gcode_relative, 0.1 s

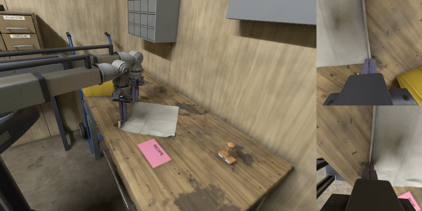R 386 442 916, 0 0 -100, 100 8 0, 2. L 372 639 916, 0 -1 -100, -100 -7 0, 2. Camera 665 -145 1356, -17 85 -49, 97 23 6

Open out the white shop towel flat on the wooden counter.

T1 G91 G1 X-7.6 Y0.2 Z0.1 A0.0 B0.0 C0.0 S30.1
T2 G91 G1 X-7.4 Y0.4 Z0.0 A0.0 B0.0 C0.0 S30.0
